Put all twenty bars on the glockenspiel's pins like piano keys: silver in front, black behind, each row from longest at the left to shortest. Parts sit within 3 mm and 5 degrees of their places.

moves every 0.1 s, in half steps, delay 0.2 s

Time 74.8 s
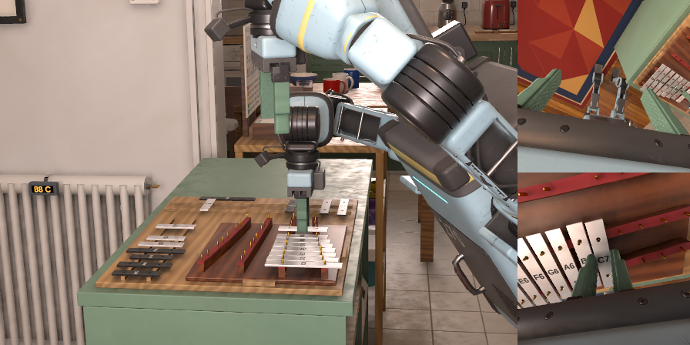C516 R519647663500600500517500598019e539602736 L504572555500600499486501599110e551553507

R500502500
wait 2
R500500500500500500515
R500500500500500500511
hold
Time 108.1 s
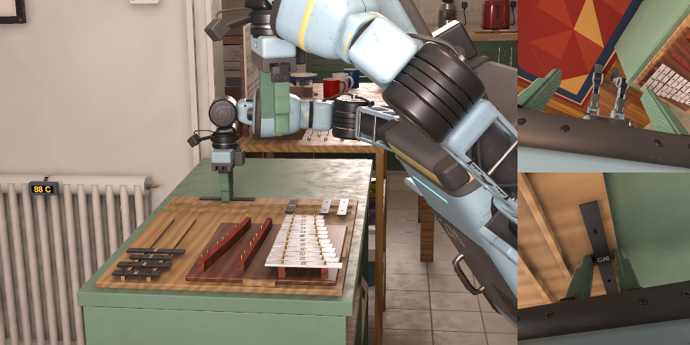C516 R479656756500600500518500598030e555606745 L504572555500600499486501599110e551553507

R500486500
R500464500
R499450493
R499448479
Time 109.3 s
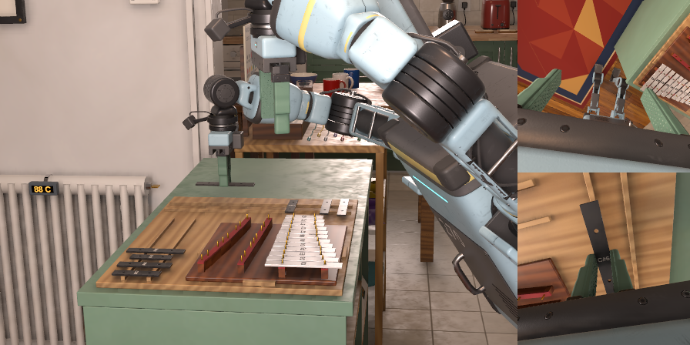C516 R478640726500600501517499598019e551603744 L504572555500600499486501599110e551553507

R500500374
R500500374
R499500376e442492459
R499500376e441490452
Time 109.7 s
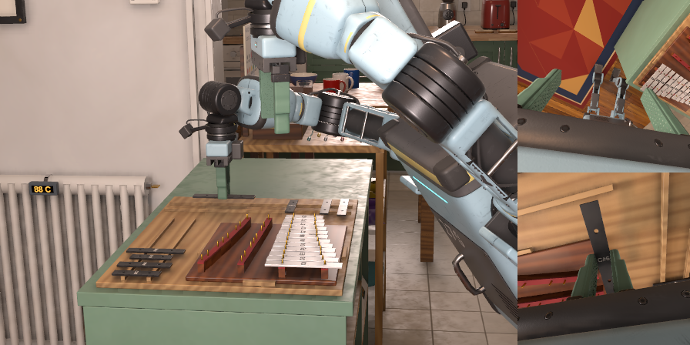C516 R478639698500600500517500598019e541602738 L504572555500600499486501599110e551553507

R501500377e438490444
R501500377
R501500377
R499500376
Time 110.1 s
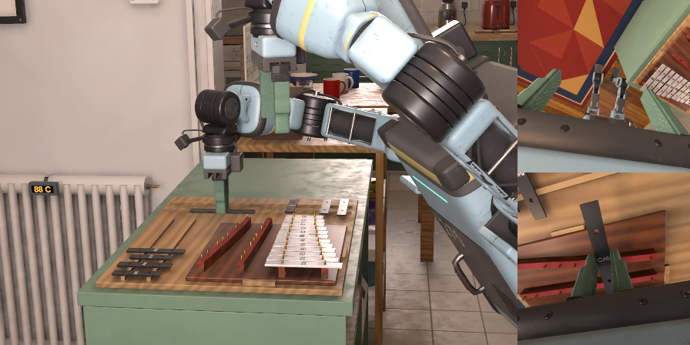C516 R478639671500600500517500598019e528600727 L504572555500600499486501599110e551553507

R500502378e445492416
R500504383e451490412
R500510402e462496422
R501520432
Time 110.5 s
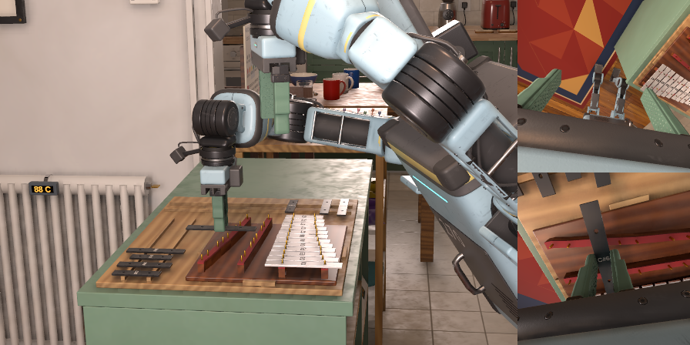C516 R479640643501600500517500598019e514599710 L503572555500600499486501599110e551553507

R500522462
R501516485
R501506498
hold
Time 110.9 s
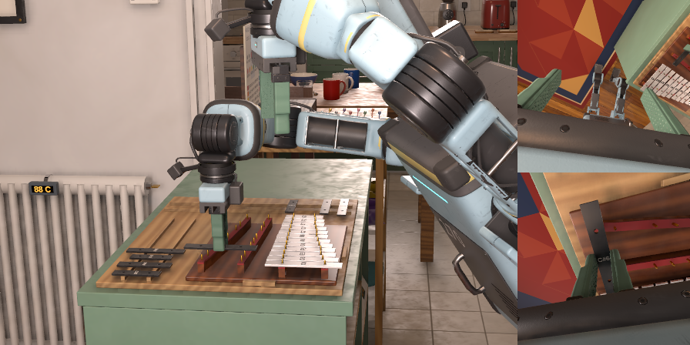C516 R479643627500600500517500598019e508600697 L504572555500600499486501599110e551553507

R500500500
hold
R500500500
R500502500
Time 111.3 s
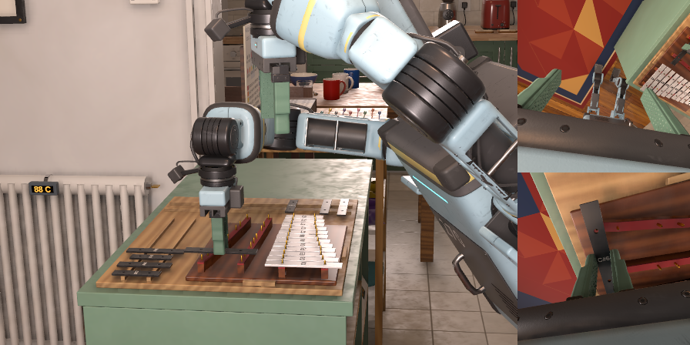C516 R479644627500600500517500598019e508600697 L504572555500600499486501599110e551553507

R500504500
R500508500
R502510501
R502510501
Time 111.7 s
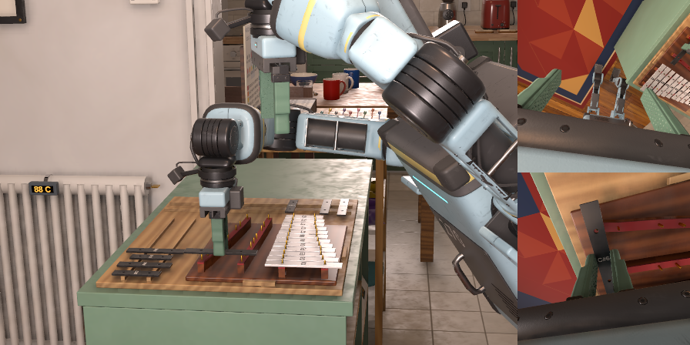C516 R479645627500600500517500598019e508601697 L504572555500600499486501599110e551553507

R500510500
R500512500
R500512500
R500508500
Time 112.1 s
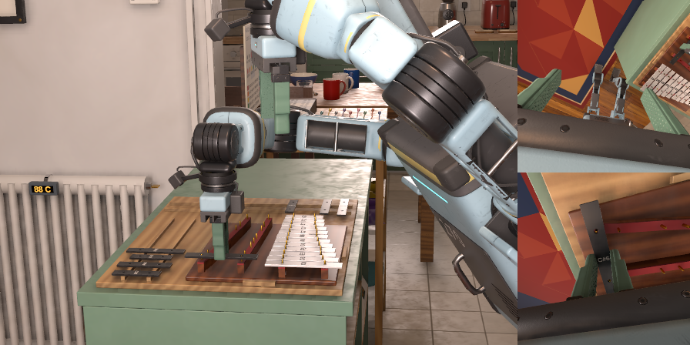C516 R479647627500600500517500598019e508602697 L504572555500600499486501599110e551553507

hold
hold
R500504500500500500514
R500504500500500500511
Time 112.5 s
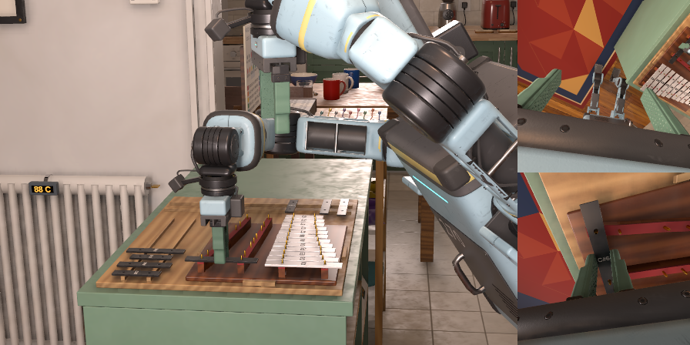C516 R479649627500600500517500598019e508603697 L504572555500600499486501599110e551553507

hold
hold
R500490500
R500472500
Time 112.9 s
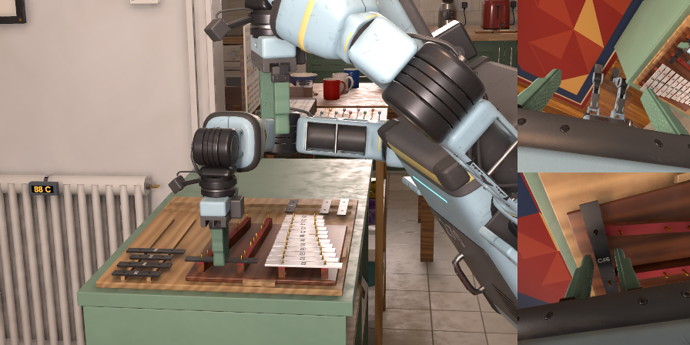C516 R479649627500600500517500598030e508603697 L503572555500600499486501599110e551553507

R504464506500498500500
R510466516500492500500
R523474540500482500500
R540480570500470500500e534488569
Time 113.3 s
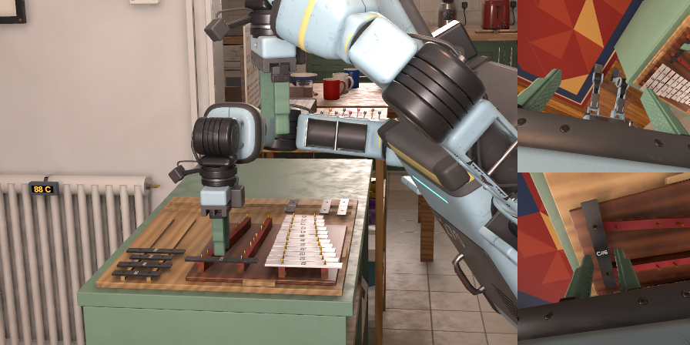C516 R479644627500600500517500599030e508601698 L504572555500600499486501599110e551553507

R554488592500460500500
R562496603500454500500
R568500608501452498500
R568500608501452498500
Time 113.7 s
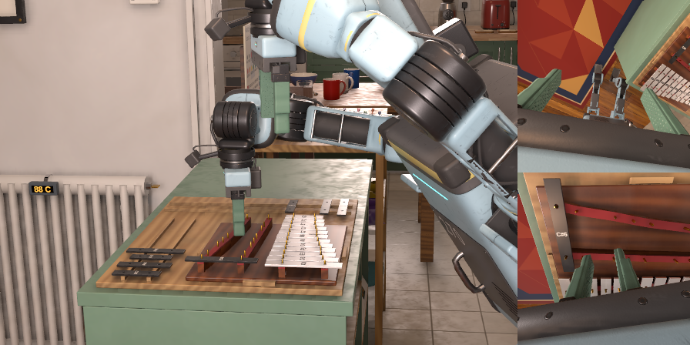C516 R487640641499600500495500600030e515599712 L504572555500600499486501599110e551552507

R568500608501452498500
R573500608501450498500
R573500608501450498500
R574500606501450498500
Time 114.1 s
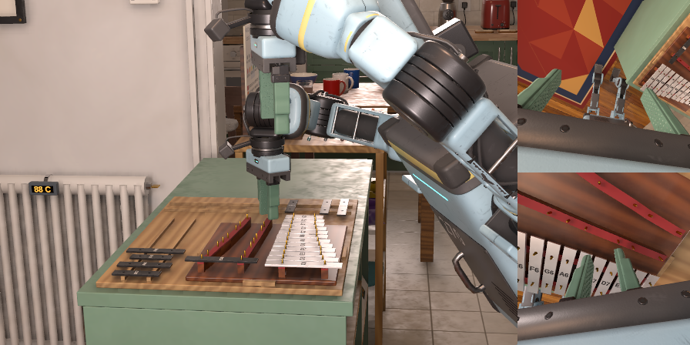C516 R504640668499600500455500590030e534602733 L503572555500600499486501599110e551553507

R575500604501452498500
R576500605501452498500e648510544
R576500605501450498500e653516527
R578502601501450498500e654522511
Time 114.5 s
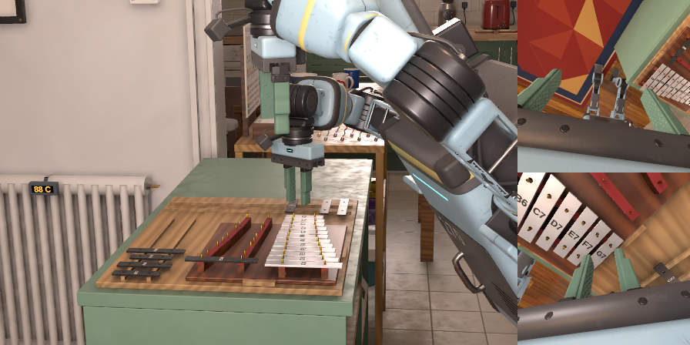C516 R521640691500600500426500567030e563603748 L503572555500600499486501599110e551553507

R577512599501452498500e658504493
R574526595500454500500e661484474
R564534579501462498500
R544538556501472498500
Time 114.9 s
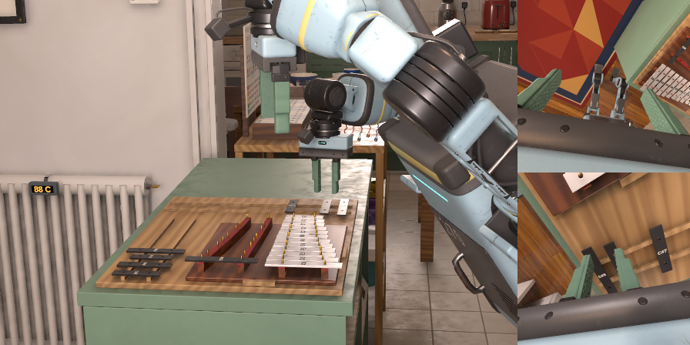C516 R538642713500600499406500535030e598606751 L504572555500600499486501599110e551553507

R524534534500482500500
R509522513
R504510502
hold
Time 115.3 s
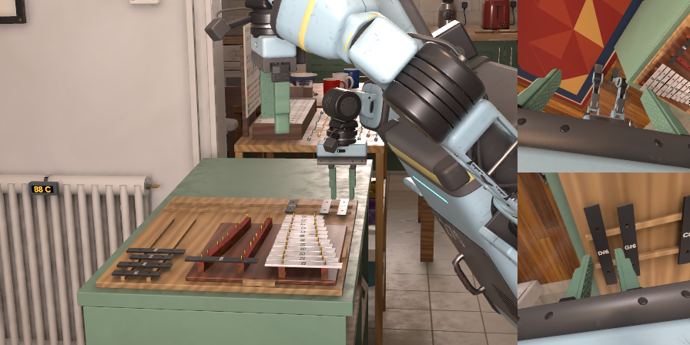C516 R546649724500600499402500517030e619605745 L504572555500600499486501599110e551553507

hold
hold
R498508499
R498516499
R498520499
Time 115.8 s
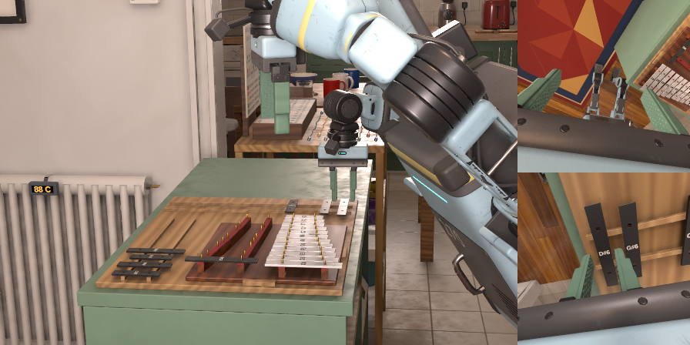C516 R547650724500600500402500517030e620605744 L504572555500600499486501599110e551553507

R498518499
R500510500
hold
hold
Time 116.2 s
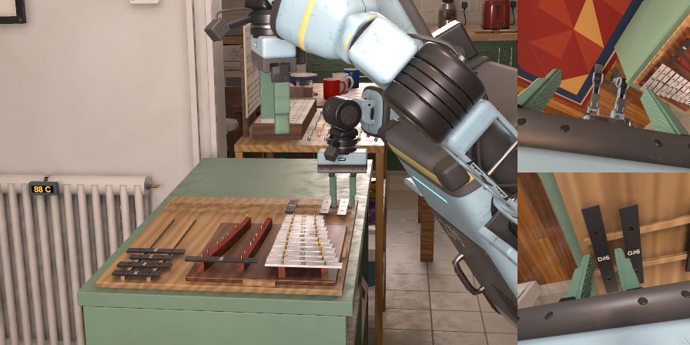C516 R546654724500600500402500517030e620604744 L504572555500600499486501599110e551553507

R500500500500500500470
hold
hold
hold
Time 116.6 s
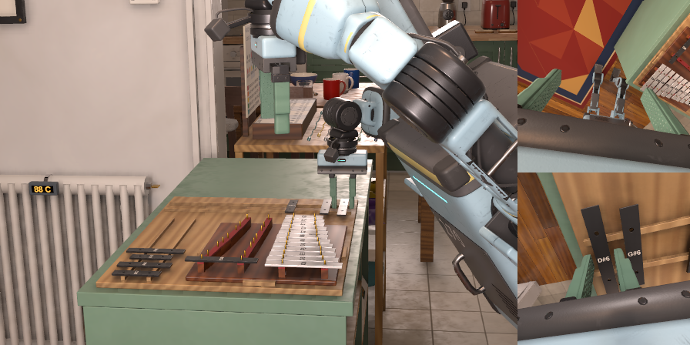C516 R546654724500600500402500517022e620604744 L504572555500600499486501599110e551553507

R500488500
R500466500e495504502
R495452496500504500500e484504506
R487452485500508500500e471492510
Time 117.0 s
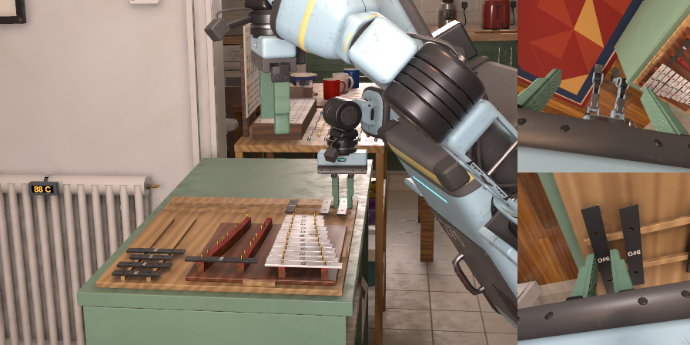C516 R546653724500600500402500517019e620604744 L504572555500600499486501599110e551553507

R470460466500516500500e452468517
R450468443500530500500e417468525
R435476423500540500500e380492529
R429486413500546500500
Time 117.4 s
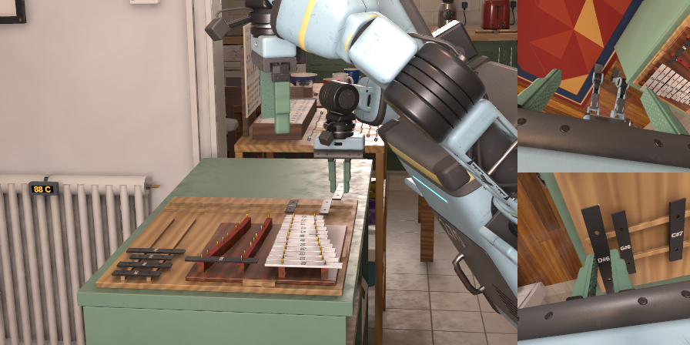C516 R544644721500600500402500522019e614601747 L504572555500600499486501599110e551553507

R425494407500548500500
R426498405500548500500
R427500403499550502500
R427500403499550502500
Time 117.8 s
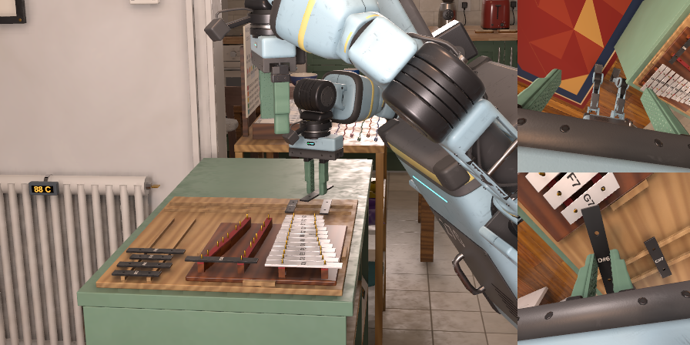C516 R528640701500600500416500555019e583601751 L503572555500600499486501599110e551553507

R429500402500550500500e359520448
R430500400500550500500e371512436
R430500400501550503500e382508426
R433500399499548502500e397502422
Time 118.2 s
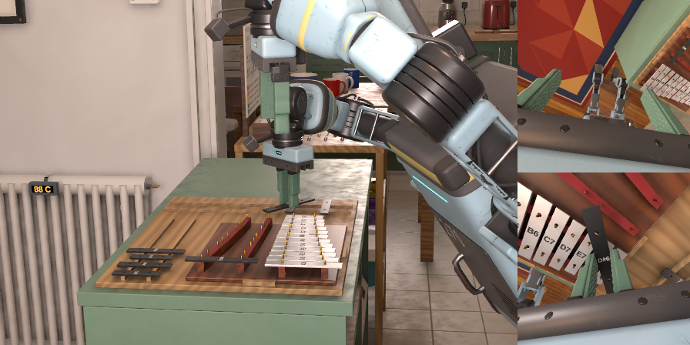C516 R512640680501600500442500582019e549607743 L503572555500600499486501599110e551553507

R433500399499548502500e412480420
R435500400499550502500e422474417
R438500402499548502500e432482415
R439504405499546502500
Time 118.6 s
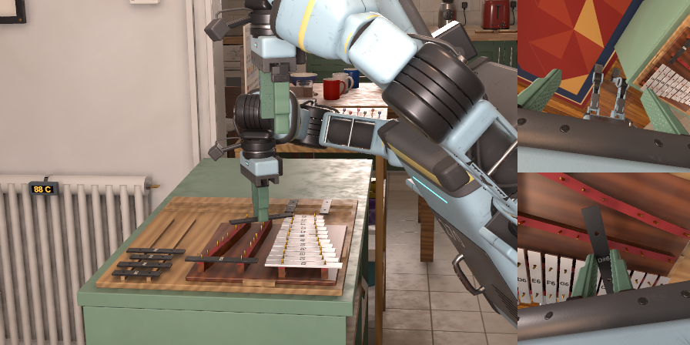C516 R496640658501600500476500597019e526606725 L503572555500600499486501599110e551553507

R449512420499538502500
R465520443499528502500
R480520468499516502500
R492514489500506500500
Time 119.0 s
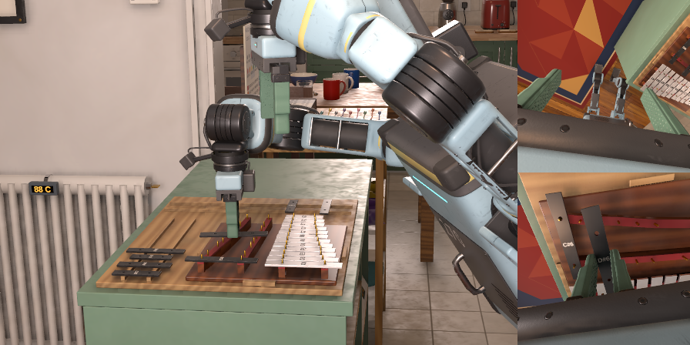C516 R484641637501600500510500600019e512604706 L503572555500600499486501599110e551553507

R498508499500502500500
hold
hold
hold
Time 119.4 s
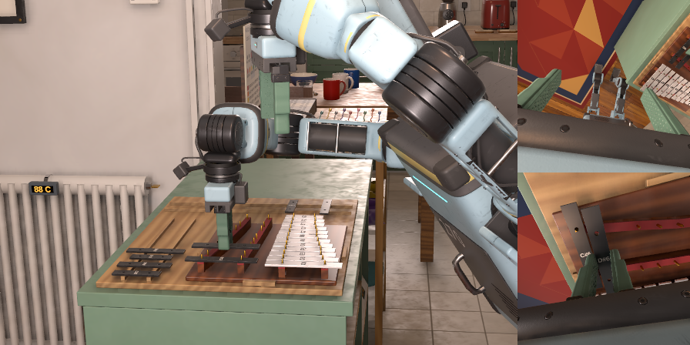C516 R481644633500600500517500598019e510605702 L504572555500600499486501599110e551553507

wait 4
R501500503
R501502503
R500506500
R501508498
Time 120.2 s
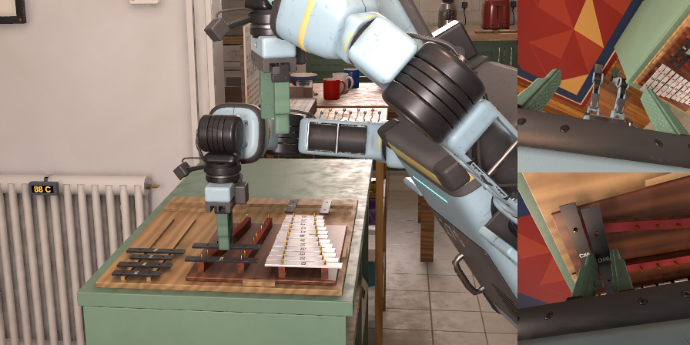C516 R481644634500600500517500598019e510605702 L504572555500600499486501599110e551553507

R501508498
R500508500
R500508500
R500508500
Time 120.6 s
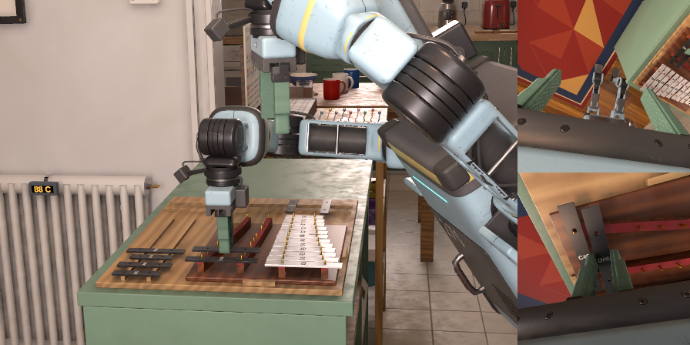C516 R481646633500600500517500598019e510606703 L504572555500600499486501599110e551553507

R500506500
hold
hold
hold
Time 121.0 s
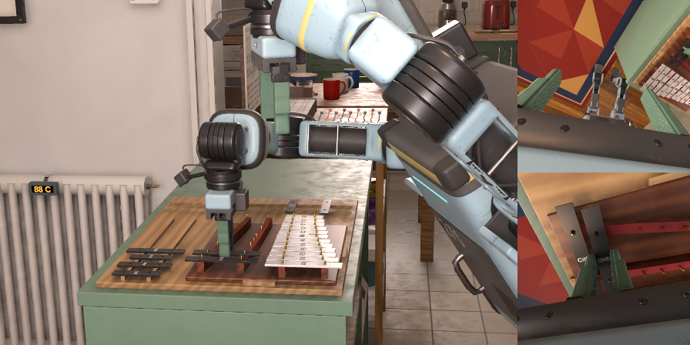C516 R481648633500600500517500598019e510607703 L504572555500600499486501599110e551553507

R500500500500498500514
R500500500500498500511
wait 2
R500492500
R500474500
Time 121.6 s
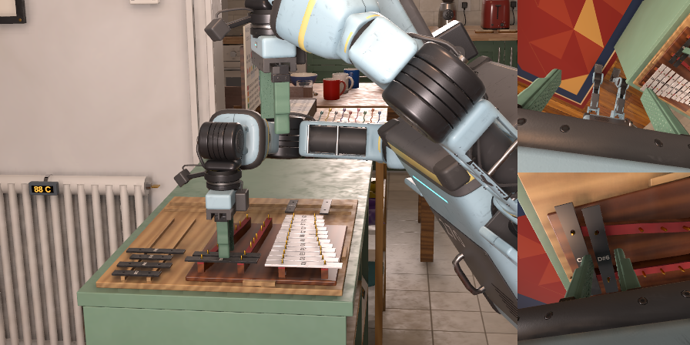C516 R481648633500600500517500599030e510607703 L504572555500600499486501599110e551553507

R494464504
R484466510
R465474523
R438482541e504484506
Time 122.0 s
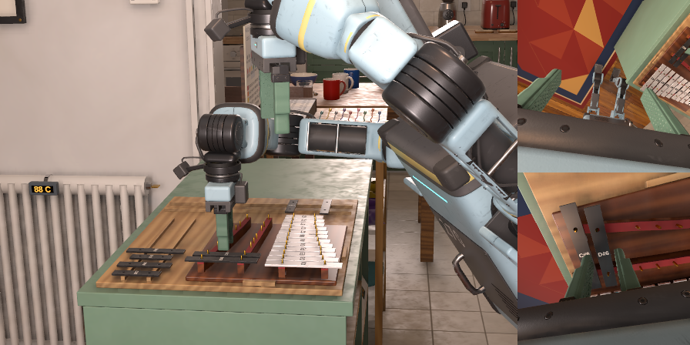C516 R480643634500600500517500599030e510605702 L504572555500600499486501599110e551553507

R419492554500502500500e504486506
R408498563
R406510564
R406522562
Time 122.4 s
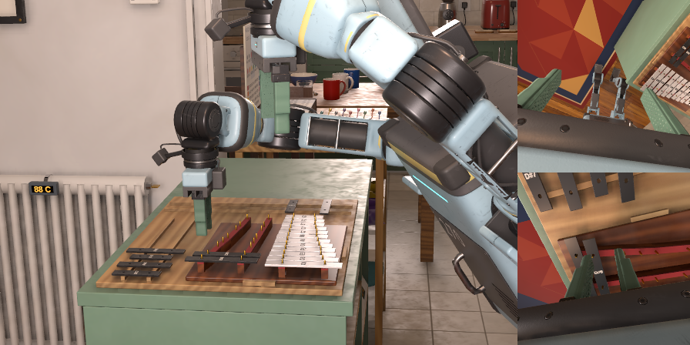C516 R468639642500600500517500599030e511602703 L504572555500600499486501599110e551553507

R422538552
R445548536
R470544521
R487528509
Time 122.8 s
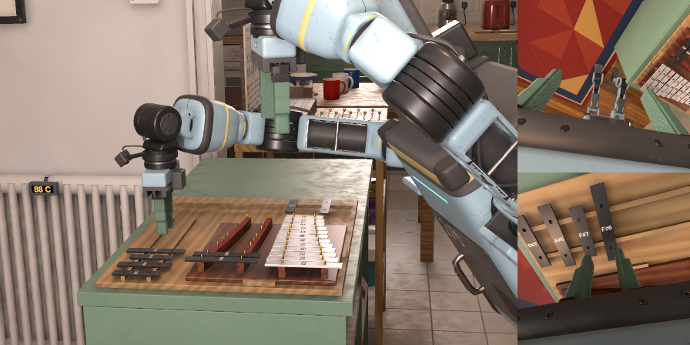C516 R449643655501600500517500598030e509603700 L504572555500600499486501599110e551553507

R496514503
hold
hold
hold
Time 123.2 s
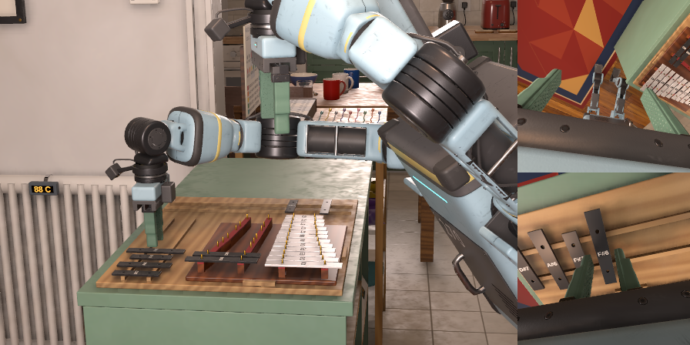C516 R444650658500600500517500598030e509606699 L504572555500600499486501599110e551553507

R501508498
R501516498
R500520500
R500518500
R500512500
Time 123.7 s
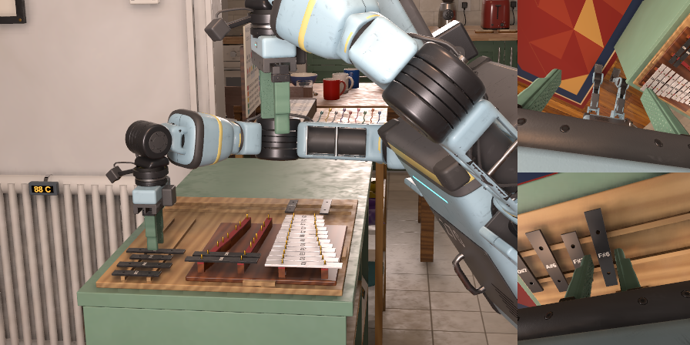C516 R445652658500600500517500598030e509607699 L504572555500600499486501599110e551553507

hold
hold
hold
R500500500500500500470
hold
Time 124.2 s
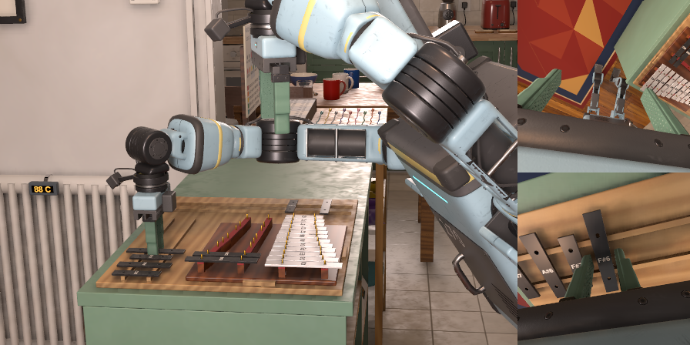C516 R444654658500600500517500598030e509608699 L504572555500600499486501599110e551553507

hold
hold
R500486500
R500462500e502474501
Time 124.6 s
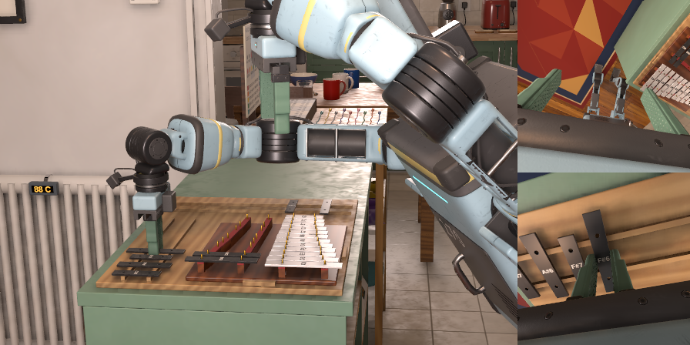C516 R444654658500600500517500598019e509608699 L504572555500600499486501599110e551553507

R505448498
R518448495
R539456488
R567466481
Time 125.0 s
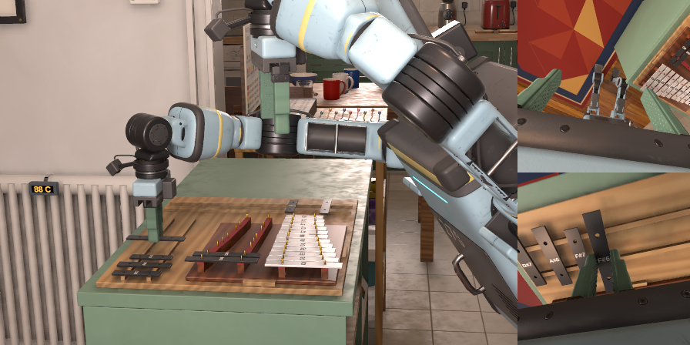C516 R445646658500600500517500598019e509604699 L504572555500600499486501599110e551553507

R590478474
R603488469
R603498469e520502536
R601506468e519502534
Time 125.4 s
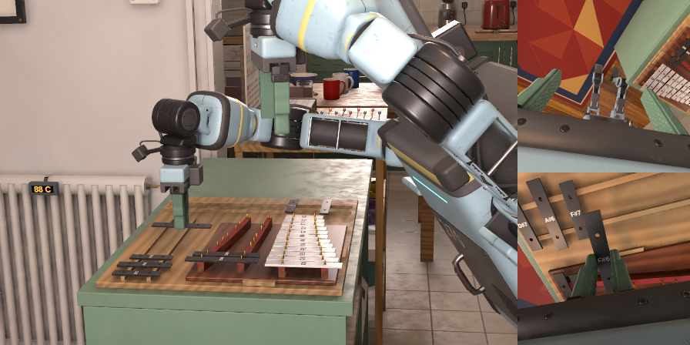C516 R461639653499600500517500598019e512603706 L504572555500600499486501599110e551553507

R585512474
R561522483
R536522489
R516518494
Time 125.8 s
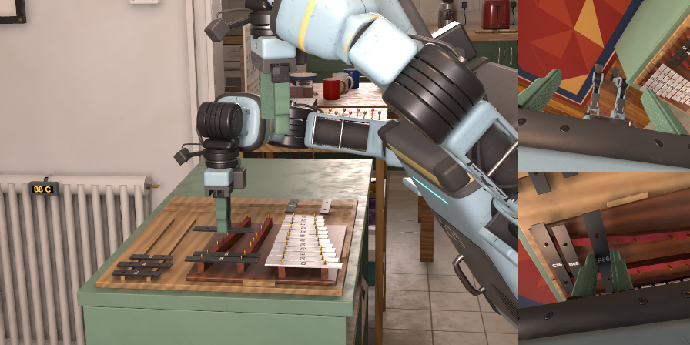C516 R481641647499600501517500598019e516604713 L504572555500600499486501599110e551553507

R504510497
hold
hold
hold
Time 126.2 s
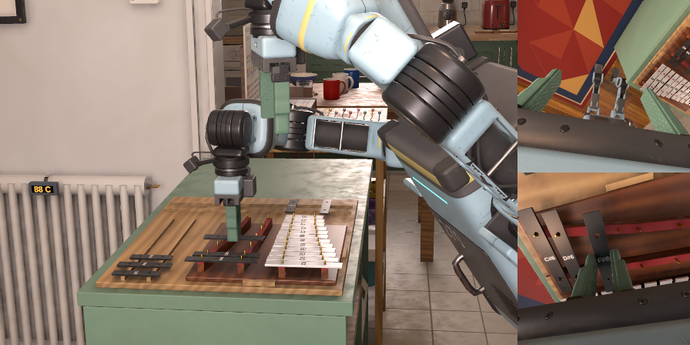C516 R485644646500600500517500598019e516606714 L504572555500600499486501599110e551553507

R500500500
R499504502
R497508501
R500510500
R501510498
R500510500
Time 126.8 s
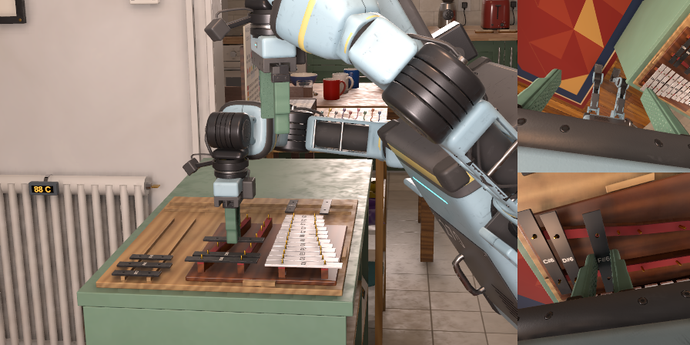C516 R484646646500600500517500598019e516606714 L504572555500600499486501599110e551553507

R500510500
R500510500
R500508500
hold
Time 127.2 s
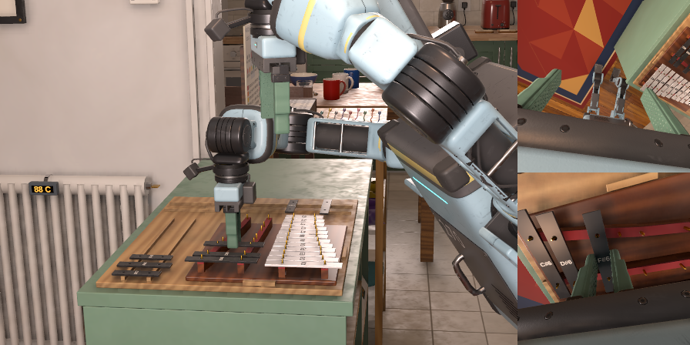C516 R485648646500600500517500598019e516607714 L504572555500600499486501599110e551553507

hold
R500502500500500500515
R500502500500500500511
hold
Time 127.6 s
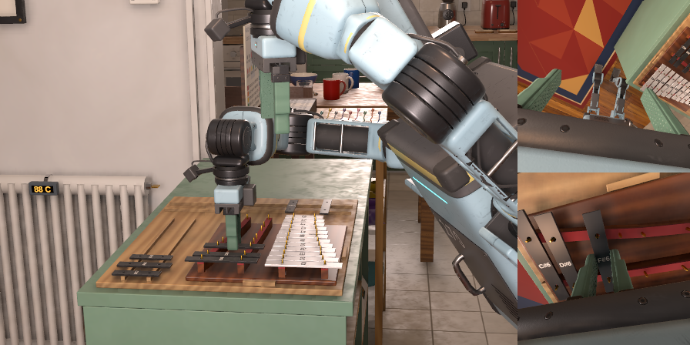C516 R484649646500600500517500598019e517608714 L504572555500600499486501599110e551553507

hold
R500496500
R500482500
R501466503
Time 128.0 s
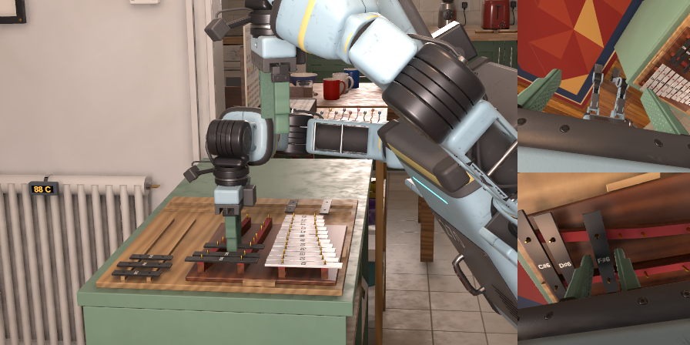C516 R485649646500600500517500598030e517608714 L504572555500600499486501599110e551553507

R506464510500494500500
R514468522500486500500
R530476548500472500500
R547486573500460500500e554494568
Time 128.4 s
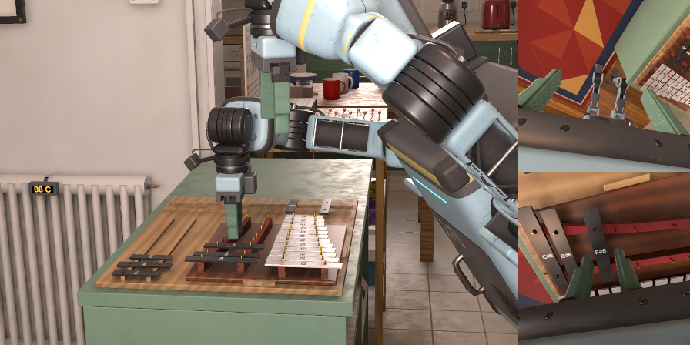C516 R486642647500600500514500599030e517606714 L504572555500600499486501599110e551553507

R557494589500452500500e571496578
R561496595500446500500e587500583
R564500599499444497500
R564502599501444498500
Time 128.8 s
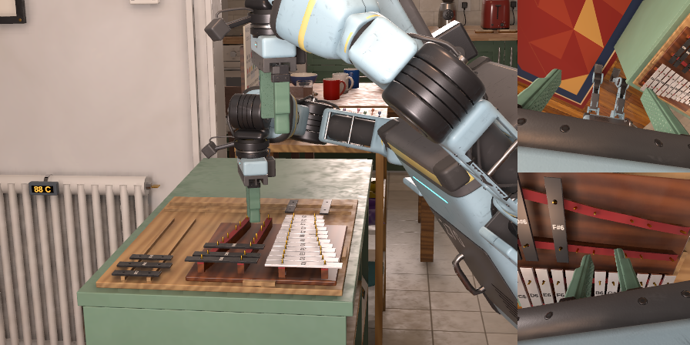C516 R496640664499600500482500598030e528604728 L504572555500600499486501599110e551553507

R564500599501444498500
R565498597501446498500
R565500597501444498500
R562500598500444500500
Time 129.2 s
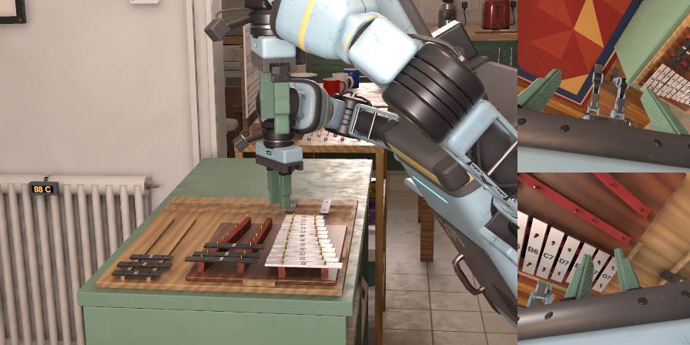C516 R510640686500600500443500582030e551605744 L503572555500600499486501599110e551553507

R564502599500444500500
R565506597501444498500e633500508
R562520594501446498500e622510496
R554532586501450498500
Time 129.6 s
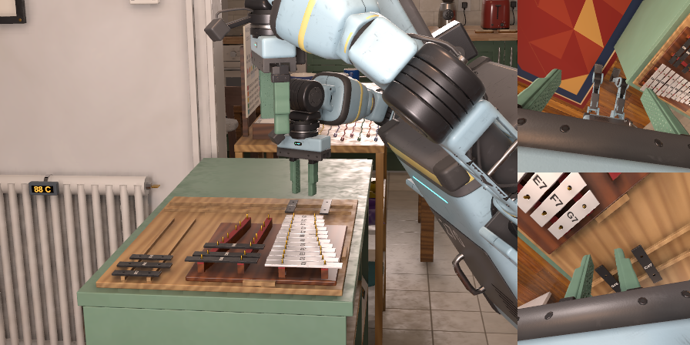C516 R525640707499600500414500551030e582603751 L504572555500600499486501599110e551553507

R542540566500462500500
R529540542500476500500
R515528520502488501500
R504516506
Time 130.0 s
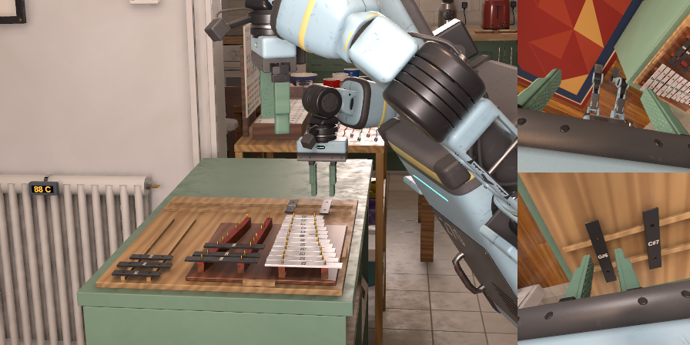C516 R535647724500600499402500521030e606605749 L504572555500600499486501599110e551553507

R499506502501498498500
hold
R500500500500500500500
hold
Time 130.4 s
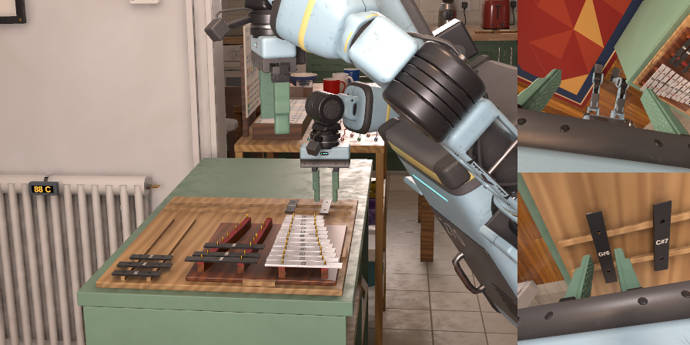C516 R536650726500600500401500517030e609604748 L504572555500600499486501599110e551553507

hold
R498506499
R498514499500502500500
R499518497
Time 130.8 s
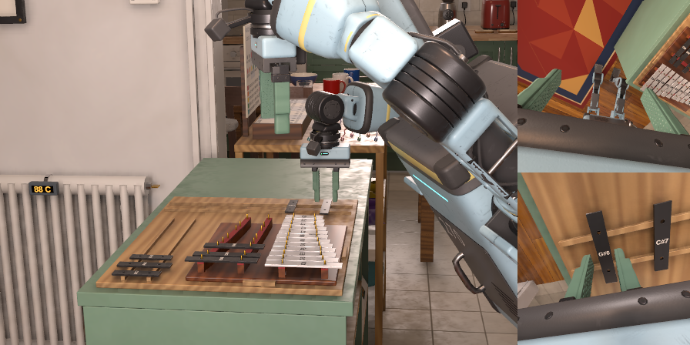C516 R537651726500600500401500517030e609604748 L504572555500600499486501599110e551553507

R501516498
hold
hold
R499500502
